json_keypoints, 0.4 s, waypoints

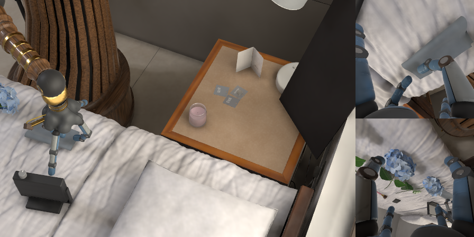R 440 -51 275, 38 20 -91, -4 98 20, 195, tips 0 -110 179, 109 0 179, 0 109 179, -109 0 179. L 515 439 107, -1 0 -100, 19 -98 0, 27, tips 0 23 163, 146 0 158, 0 -23 163, -143 0 160. Camera 1216 1197 1507, -53 -27 -80, -43 90 -1
{"right": {"points": [394.5, -74.7, 384.1, 443.5, -156.2, 253.9, 435.7, 54.7, 297.0], "thumb": [0.0, -109.6, 178.9], "index": [109.4, 0.0, 179.0], "middle": [0.0, 109.4, 179.0], "ring": [-109.4, 0.0, 179.0]}, "left": {"points": [516.4, 438.3, 227.4, 519.8, 415.8, 107.3, 510.9, 461.6, 107.5], "thumb": [0.0, 22.9, 162.7], "index": [145.7, -0.1, 157.7], "middle": [0.2, -23.3, 163.1], "ring": [-143.0, -0.1, 160.2]}}

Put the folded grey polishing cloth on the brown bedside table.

{"right": {"points": [394.5, -74.7, 384.0, 443.4, -156.3, 253.8, 435.7, 54.6, 296.9]}, "left": {"points": [515.8, 438.9, 203.2, 520.3, 416.9, 83.0, 511.4, 462.9, 83.4], "thumb": [0.0, 23.0, 162.7], "index": [145.3, -0.1, 157.6], "middle": [0.2, -23.5, 163.1], "ring": [-146.9, -0.1, 156.4]}}
